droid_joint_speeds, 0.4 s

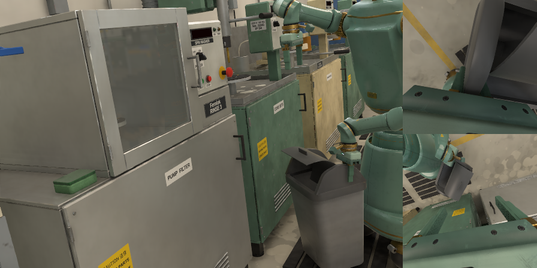R joints 128 11 -101 86 -99 102 -89, 501 35 960, 0 -1 -100, 77 64 -1, 110. L joints 37 21 -79 87 47 -87 95, 334 105 464, 8 1 -100, -5 -100 -1, 22. Torso joints 182. Camera 1253 1490 1117, -22 -95 -24, -96 26 -14

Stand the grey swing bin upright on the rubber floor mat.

[-0.01, 0.00, 0.00, 0.00, 0.00, -0.01, 0.00, 0.00, 0.10, 0.02, -0.09, -0.02, 0.07, 0.15, -0.19, 1.00, 0.003]
